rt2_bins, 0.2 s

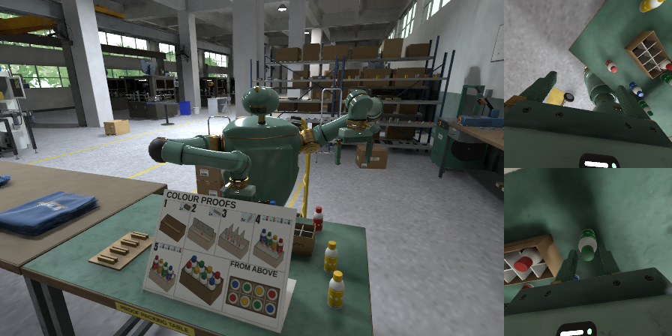R 428 -152 950, 0 1 -100, -49 -87 -1, 41. L 448 274 1147, 0 0 -100, 0 -100 0, 110. Base. Camera 1319 -252 1432, -94 16 -31, 17 99 -1

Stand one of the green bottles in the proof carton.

0 129 128 127 128 128 128 168 128 128 128 128 128 128 0 128 128 128
